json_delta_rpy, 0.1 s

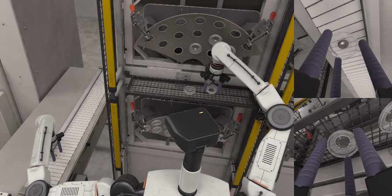R 648 -98 481, 19 0 -98, -39 92 -7, 63. L 390 750 80, 0 0 -100, 12 99 0, 64. Camera -524 74 1236, 80 12 -59, 16 -99 2

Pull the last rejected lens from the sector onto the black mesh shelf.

{"right": {"position": {"x": 0.2, "y": -0.2, "z": -5.0}, "grip": 0.72}, "left": {"grip": 0.40}}
